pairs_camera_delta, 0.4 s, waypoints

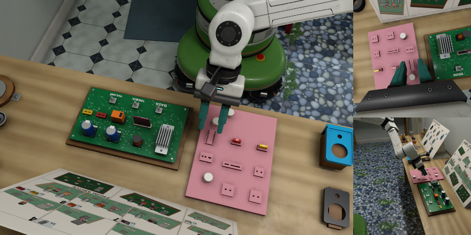R 78 15 714, -10 80 59, -97 -21 12, 31. Camera 1499, -1 -46 -89

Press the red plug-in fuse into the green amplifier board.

position x=+68 y=+21 z=+10 rotation rx=+0.7 ry=+0.0 rz=+0.0
